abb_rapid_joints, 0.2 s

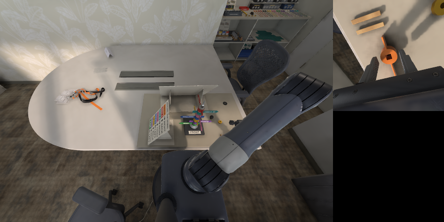R joints 53 59 91 0 30 37, 324 -348 44, 0 0 -100, 100 1 0, 48. Torso joints 545. Base. Head 0 56. Camera 12 152 818, 56 0 -83, 0 -100 0
MoveAbsJ [52.7,58.8,91.3,-0.2,30.1,37.1], vmax, fine, tool0;
g_MoveTo 48.4;
Set_torso [544.5];
Set_base [0.0,0.0,0.0];
Set_head [-0.1,56.1];

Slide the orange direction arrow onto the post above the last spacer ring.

MoveAbsJ [52.7,59.5,91.2,-0.2,29.5,37.1], vmax, fine, tool0;
Set_base [0.0,0.2,0.0];
